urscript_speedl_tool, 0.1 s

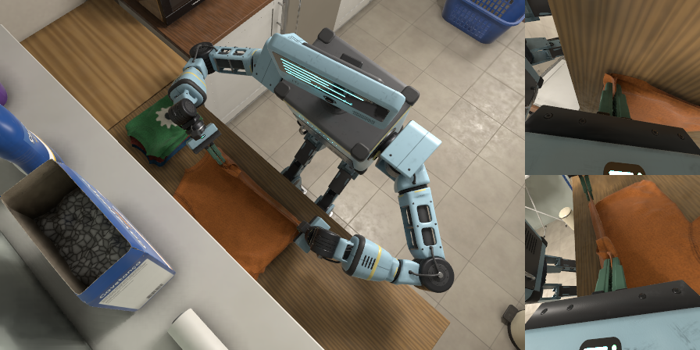R -126 1130 533, 58 59 -56, -75 12 -65, 3. L 155 1191 310, -21 87 44, -68 19 -70, 3. Base. Camera 2134, 2 92 39, 100 -2 0

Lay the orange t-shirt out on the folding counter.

speedl(in_tool([-0.024, 0.079, 0.042, -0.04, -0.15, 0.54]), a=5) # right
rq_move(255) # right
speedl(in_tool([0.000, 0.032, 0.008, 0.23, 0.05, -0.12]), a=5) # left
rq_move(251) # left
set_base([0.000, 0.000, 0.00])
